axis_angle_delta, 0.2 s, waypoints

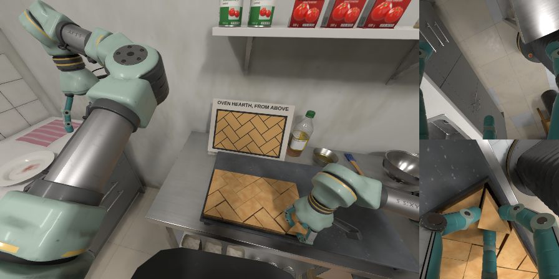R 351 -246 103, 0 0 -100, -43 90 0, 24, tips 0 -19 146, 18 11 146, -16 10 146. L 485 434 379, 0 0 -100, 0 -100 0, 142, tips 0 82 147, 71 -41 147, -71 -41 147. Base. Camera 112 11 631, 77 11 -63, 14 -99 0

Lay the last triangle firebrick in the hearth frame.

right position: 0.0 0.0 -0.1; rotation: 0.08 -0.03 1.00 0.5; gripper: 1.0; thumb: 0.0 0.7 -0.3; index: -1.2 -0.7 -0.6; middle: 0.9 -0.4 -0.4
left position: 0.0 0.0 0.0; rotation: -0.34 -0.50 -0.79 0.1
base: 0.0 0.0 -0.1
